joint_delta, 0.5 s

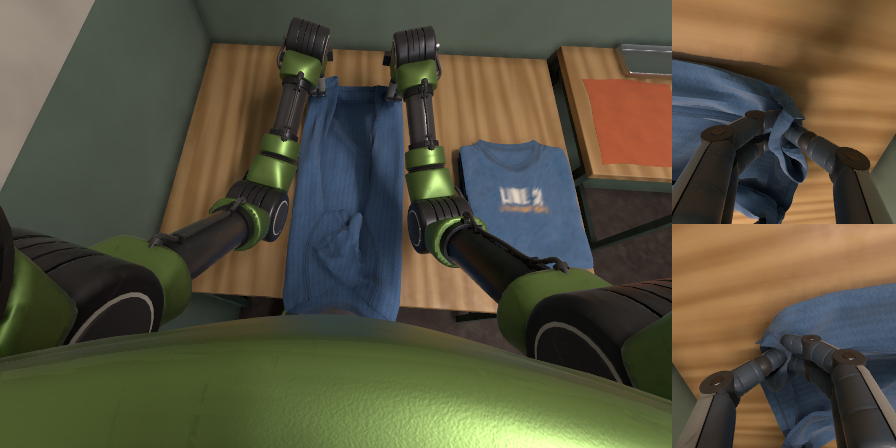R joints -12 30 83 -10 -67 -164, 720 -105 72, 12 4 -99, -99 6 -12, 0, tips 0 -5 142, 12 6 144, -12 7 144. L joints -13 31 83 -11 -67 -163, 722 94 75, 12 -3 -99, 99 6 12, 0, tips 0 8 143, 12 -8 145, -12 -7 145. Torso joints 548. Base. Camera 90 4 727, 34 3 -94, 7 -100 0

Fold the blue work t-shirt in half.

R487465636479420511500t500517491i500488494m500485493 L487459644481418510500t500480489i500516492m500516492 B500500500
